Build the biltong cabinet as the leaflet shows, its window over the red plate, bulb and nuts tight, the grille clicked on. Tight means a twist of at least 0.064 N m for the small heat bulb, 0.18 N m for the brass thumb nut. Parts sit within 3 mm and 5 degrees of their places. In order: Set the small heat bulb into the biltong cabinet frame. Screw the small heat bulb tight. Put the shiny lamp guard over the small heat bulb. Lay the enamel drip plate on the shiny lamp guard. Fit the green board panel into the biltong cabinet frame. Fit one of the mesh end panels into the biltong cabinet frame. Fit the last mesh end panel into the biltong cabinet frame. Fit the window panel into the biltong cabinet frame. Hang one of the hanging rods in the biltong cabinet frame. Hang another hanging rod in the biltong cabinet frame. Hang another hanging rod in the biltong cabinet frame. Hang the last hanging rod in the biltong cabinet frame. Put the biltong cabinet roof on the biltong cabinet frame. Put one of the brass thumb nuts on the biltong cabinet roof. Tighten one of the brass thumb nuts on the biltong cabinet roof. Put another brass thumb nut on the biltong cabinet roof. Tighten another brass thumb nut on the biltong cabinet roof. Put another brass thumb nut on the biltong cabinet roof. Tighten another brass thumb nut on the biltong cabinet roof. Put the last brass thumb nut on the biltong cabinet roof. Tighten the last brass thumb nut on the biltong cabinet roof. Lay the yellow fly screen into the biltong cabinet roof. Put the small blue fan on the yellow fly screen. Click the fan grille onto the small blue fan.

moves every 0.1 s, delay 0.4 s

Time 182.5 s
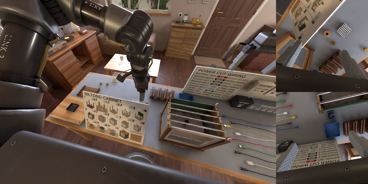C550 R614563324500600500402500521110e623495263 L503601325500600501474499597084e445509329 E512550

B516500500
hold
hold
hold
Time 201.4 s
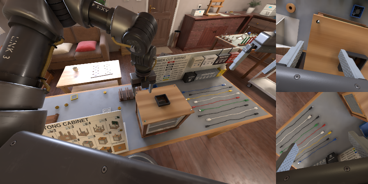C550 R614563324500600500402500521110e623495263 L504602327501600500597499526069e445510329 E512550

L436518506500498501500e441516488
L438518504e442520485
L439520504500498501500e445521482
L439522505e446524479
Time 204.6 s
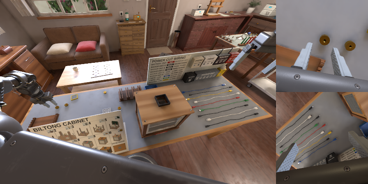C550 R614563324500600500402500521110e623495263 L329666346500600500593500536042e361566300 E512550

L501500501
hold
hold
hold
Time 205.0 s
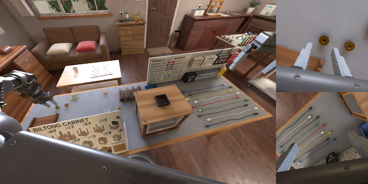C550 R614563324500600500402500521110e623495263 L329666347500600500593500536042e361566300 E512550

L500507501500501500500
L500514502
L501521503500502500500
L500523504500502500500
L500520503500502500500
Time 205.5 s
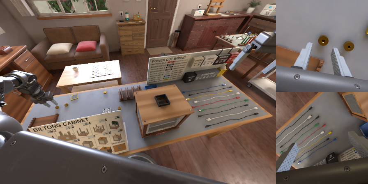C550 R614563324500600500402500521110e623495263 L329666347500600500593500536042e361567301 E512550

L500514501
L500506500
hold
L500500500
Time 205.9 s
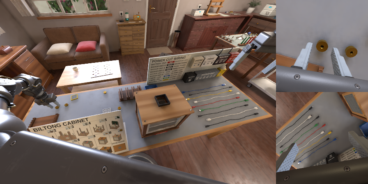C550 R614563324500600500402500521110e623495263 L329674348500600500594500534042e365573304 E512550

L500500500500500500471
hold
hold
hold
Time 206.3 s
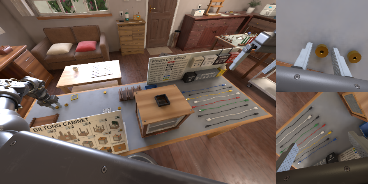C550 R614563324500600500402500521110e623495263 L329677348500600500595500533042e367576306 E512550

hold
hold
hold
hold
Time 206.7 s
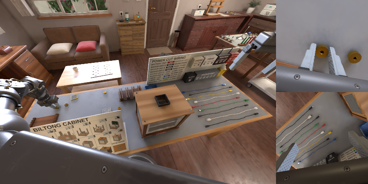C550 R614563324500600500402500521110e623495263 L329678348500600500595500533026e367577306 E512550

hold
hold
L500499499
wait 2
L500499500
hold
L500498500
L500492500
L503484499
L513478498500499500500
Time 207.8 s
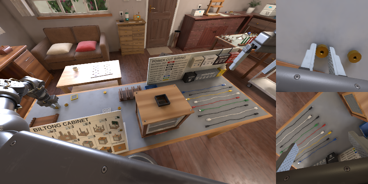C550 R614563324500600500402500521110e623495263 L329677348500600500595500533026e367576306 E512550

L526475497500497500500
L542471496500493500500
L554468495500488500500
L558469495499483499500
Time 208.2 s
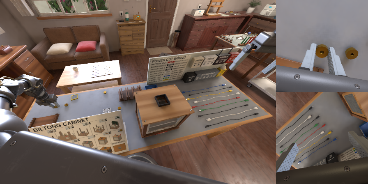C550 R614563324500600500402500521110e623494263 L330673348500600500594500533026e365573304 E512550

L559471496499480499500
L561474497499478499500
L563476497499477499500e502491505
L564476496499476499500e506491510
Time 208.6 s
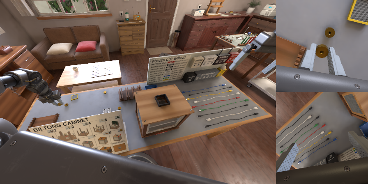C550 R614563324500600500402500521110e623495263 L348661347499600501590501545026e356562294 E512550

L565476496499476499500e509491517
L564476494499476500500e512491521
L563476493499477500500e517483526
L562477494499477499500e522476530
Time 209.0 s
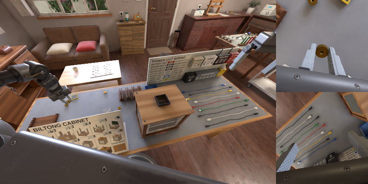C550 R614563324500600500402500521110e623495263 L373650345500600500571500570026e355559292 E512550

L563476496499477499500e528473534
L563477496499477499500e535470536
L565476496499476499500e541470537
L564475496499476499500e544472535
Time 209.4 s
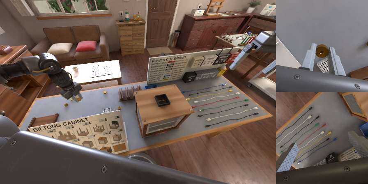C550 R614563324500600500402500521110e623495263 L400640343499600501544499590026e360554299 E512550

L562475495499477500500e547469532
L562474496499477500500e550470529
L562473496499477499500e551472524
L562474496499477499500
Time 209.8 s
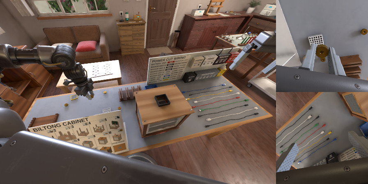C550 R614563324500600500402500521110e623494263 L425630341500600501512499599026e373541313 E512550

L563474496500477500500e557472517
L563475496500477500500e559470512
L562475495500478500500e557473507
L562476494500480499500e555480504
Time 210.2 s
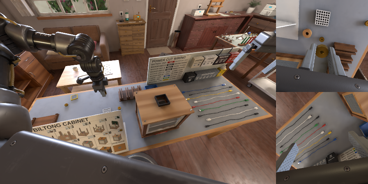C550 R614563324500600500402500521110e623494263 L451619340500600500479500598026e393529325 E512550

L560477494500484499500
L552480496500489499500
L541485497500494500500
L527494498
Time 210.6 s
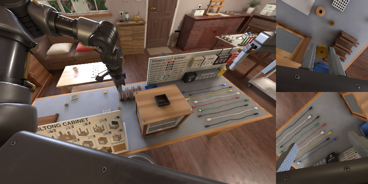C550 R614563324500600500402500521110e623494263 L477608338499600500449499586026e417518331 E512550

L515502499
L505504500
L501502501500500499500
hold
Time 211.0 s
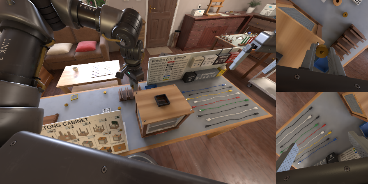C550 R614563324500600500402500521110e623494263 L497601336499600500438499578026e437513331 E512550

hold
L499500499500497500500
L498500499500495500500
L498501500500494500500
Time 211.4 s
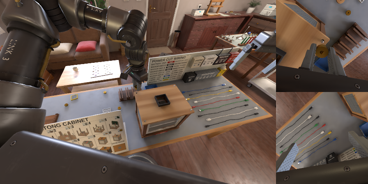C550 R614563324500600500402500521110e623494263 L500602336500600500438500578026e441514331 E512550

L499501500500494500500
L499502500500494500500
L499502500500494500500
L500505500500494500500
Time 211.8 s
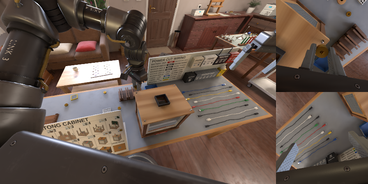C550 R614563324500600500402500521110e623494263 L499602336500600500434500575026e440514332 E512550

L500508499500495500500e502503501
L500513499500497500500
L500516499
L500513500
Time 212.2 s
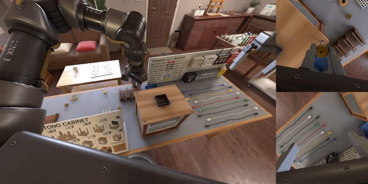C550 R614563324500600500402500521110e623494263 L499603336500600500428500569026e440515332 E512550

L500508500
L500505500
L500504500
hold
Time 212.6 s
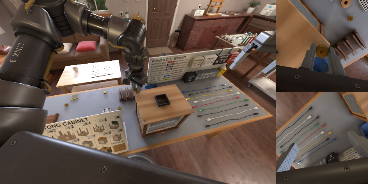C550 R614563324500600500402500521110e623494263 L499609336500600500425500566026e441518333 E512550

L499500500
L499499500
hold
L499499500500504500500
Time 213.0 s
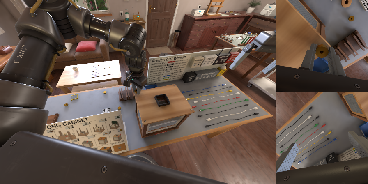C550 R614563324500600500402500521110e623494263 L499611336500600500425500566026e441520334 E512550

L499499500500523500500
L499500500500544500500e502492497
L499500500500555500500
L499500500500557500500
L499500500500558500500
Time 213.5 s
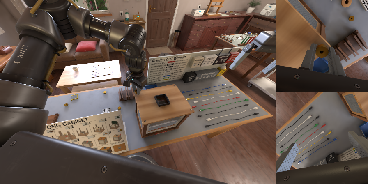C550 R614563324500600500402500521110e623494263 L499611336500600500426500568026e441520334 E512550

L499500500500558500500e503490495
L499499500500559500500
L499499500500557500500
L499499500500558500500
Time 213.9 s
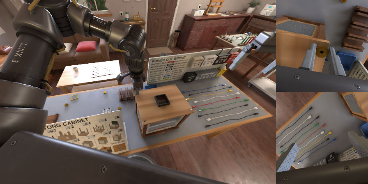C550 R614563324500600500402500521110e623495263 L499611336500600500489500599026e442518333 E512550

L499499500500558500500e504490495
L499499500500558500500
L499499500500558500500
L499499500500558500500e504490494
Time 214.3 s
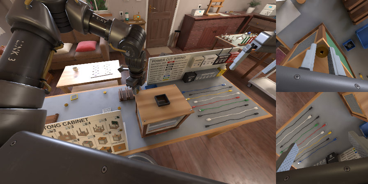C550 R614563324500600500402500521110e623494263 L499611336500600500566500575026e443514331 E512550

L499499500500558500500
L499499500500558500500
L499499500500558500500
L499499500500558500500e505490494
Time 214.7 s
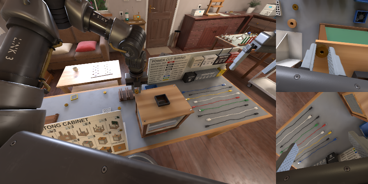C550 R614563324500600500402500521110e623494263 L499611336500600500600500501026e445511330 E512550

L499499500500557500500
L499499500500558500500e500497498
L498499500500558500500
L498499500500558500500
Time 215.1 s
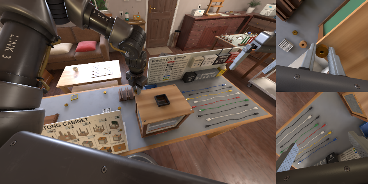C550 R614563324500600500402500521110e623494263 L499611336500600500567500426026e447508328 E512550

L498499500500558500500e499499500
L498499500500557500500e497502502
L498499500500557500500
L498499500500557500500
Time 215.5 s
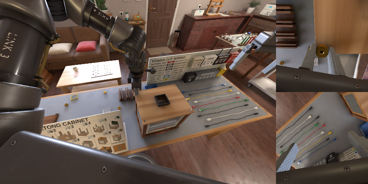C550 R614563324500600500402500521110e623494263 L499611336500600500490500401026e448506326 E512550

L498499500500550500514
L499499500500512500509
L500500500500470500500
L500501500500447500500e498506504
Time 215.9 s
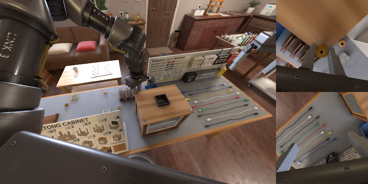C550 R614563324500600500402500521110e623495263 L499612336500600500420500441026e448506326 E512550

L500501500500442500500
L501500500500441500500
L501500500500443500500
L500499501500443500500e497507504
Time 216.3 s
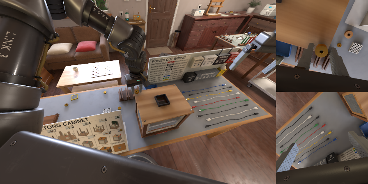C550 R614563324500600500402500521110e623495263 L499611336500600500409500458035e448506326 E512550

L499500501500442500500
L499500501500442500500
L499500500500442500500
L499500500500442500500e498506503
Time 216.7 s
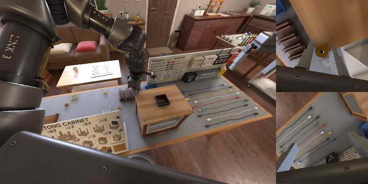C550 R614563324500600500402500521110e623495263 L499612336500600500470500405035e446509328 E512550

L500499500500442500500
L500499500500442500500
L500500500500443500500
L499501501500443501500e499506503
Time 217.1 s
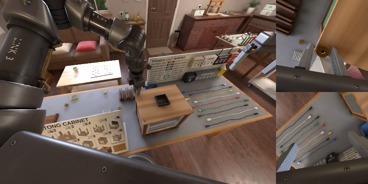C550 R614563324500600500402500521110e623494263 L499612336500600500551500414035e444512331 E512550

L499501500500443501500
L499500499500442500500
L500499499500441500500
L500500499500442500500e498506503
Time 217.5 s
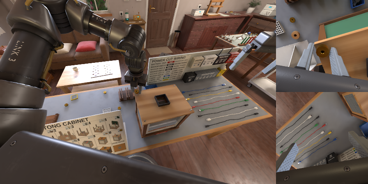C550 R614563324500600500402500521110e623494263 L499611337500600500598499481035e443516332 E512550

L500501499500443500500
L500500500500443500500
L500500500500445500500
L499500500500465500500
